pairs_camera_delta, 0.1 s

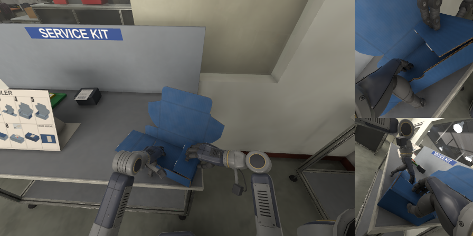R 73 185 585, -40 50 77, -81 -58 -4, 40, tips 16 25 123, 21 79 125, 4 81 125, -12 81 121, -27 83 109. L -93 213 650, -1 70 71, -41 65 -64, 96, tips 16 8 122, 21 -106 124, 4 -107 125, -12 -106 122, -28 -104 103. Base. Camera 1475, 0 -71 -70

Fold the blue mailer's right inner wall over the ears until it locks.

R: position x=+1 y=+1 z=+3 rotation rx=+0.2 ry=-0.4 rz=+0.2 grip=-19 thumb thumb_x=+0 thumb_y=+8 thumb_z=-2 index index_x=+0 index_y=-12 index_z=-1 middle middle_x=+0 middle_y=-9 middle_z=-1 ring ring_x=+0 ring_y=-9 ring_z=+0 little little_x=+0 little_y=-9 little_z=+0 | L: position x=+2 y=+11 z=+5 rotation rx=-3.0 ry=-0.5 rz=+0.9 grip=-11 thumb thumb_x=-1 thumb_y=+0 thumb_z=+0 index index_x=+0 index_y=+0 index_z=+0 middle middle_x=+1 middle_y=+9 middle_z=+3 ring ring_x=+0 ring_y=+0 ring_z=+0 little little_x=+0 little_y=-1 little_z=+0 | base forward=+0 left=+0 turn_left=+0.0
